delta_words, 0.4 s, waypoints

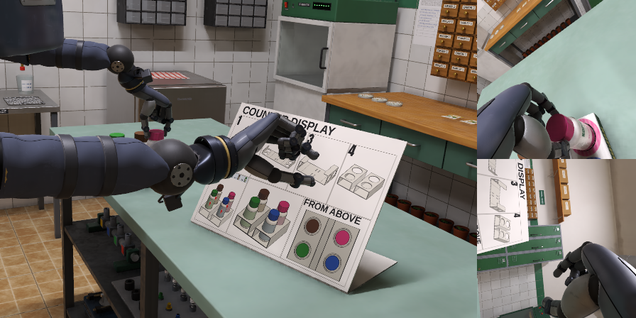R 119 240 787, 94 34 6, 16 -56 81, 20, tips 15 22 124, 15 71 125, 6 43 74, -10 40 66, -21 39 59. L -195 370 1437, 0 100 0, -76 0 -65, 23, tips 12 -21 124, 15 -72 125, 6 -45 63, -10 -43 56, -22 -42 51. Base. Camera 510, 2 29 96, 100 -6 0

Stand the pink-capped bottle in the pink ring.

R right 1 away 1 tipaway 0 close 1t500500500i500500500m500500499r500500500l500500499 L right 1 away 1 tipaway 0 close 15t505462486i507538485m500500500r500500500l500500500
